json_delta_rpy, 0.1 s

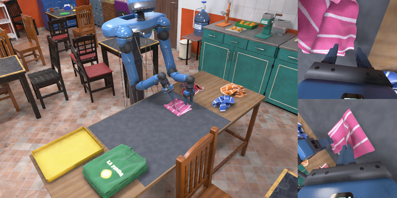R 492 -59 902, 37 23 -90, -43 -82 -39, 2. L 570 60 847, 0 0 -100, 9 100 0, 56. Base. Camera 1609 -1225 1981, -65 52 -56, 65 76 -3

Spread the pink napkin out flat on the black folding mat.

{"right": {"grip": 0.05}, "left": {"position": {"x": -0.4, "y": 4.9, "z": -3.6}, "rotation": {"roll": -0.2, "pitch": 0.2, "yaw": 0.5}}}
